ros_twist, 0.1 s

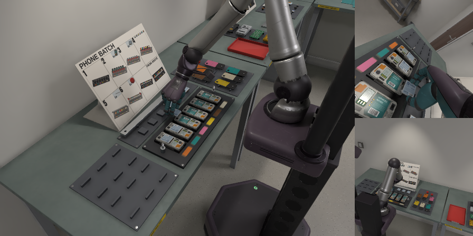R 448 120 40, 14 0 -99, 0 100 0, 32, tips 15 22 124, 24 69 125, 6 69 125, -10 43 56, -22 42 51. Camera 5 819 737, 39 -64 -67, -85 -52 0

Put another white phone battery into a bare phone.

twist: {linear: {x: -0.084, y: -0.002, z: -0.010}, angular: {x: -0.02, y: -0.13, z: 0.08}}
gripper: {position: 0.018}
thumb: {thumb_x: 0.000, thumb_y: 0.000, thumb_z: 0.000}
index: {index_x: 0.000, index_y: 0.000, index_z: 0.000}
middle: {middle_x: 0.000, middle_y: 0.000, middle_z: 0.000}
ring: {ring_x: 0.000, ring_y: 0.000, ring_z: 0.000}
little: {little_x: 0.000, little_y: 0.000, little_z: 0.000}
